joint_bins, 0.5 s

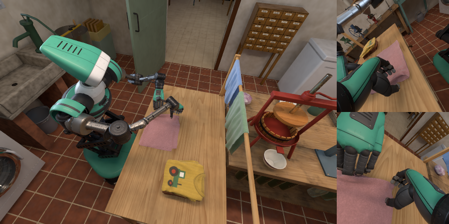R joints 105 9 -88 65 102 -63 -24, 585 103 878, -3 -10 -100, 22 97 -10, 45, tips 15 16 125, 21 77 125, 4 77 126, -12 77 122, -28 79 109. L joints 39 40 -12 119 85 -94 -35, 444 148 871, 1 -10 -100, -15 98 -10, 36, tips 15 -21 124, 21 -72 126, 4 -72 126, -13 -73 122, -28 -75 110. Torso joints 156. Base. Camera 666 -599 1732, -11 64 -76, 97 22 5

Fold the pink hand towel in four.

112 106 131 102 131 121 86 120 128 128 128 128 128 128 128 128 128 128 128 128 128 128 128 119 122 116 124 128 133 99 95 128 128 128 128 128 128 128 128 128 128 128 128 128 128 128 128 128 128 128
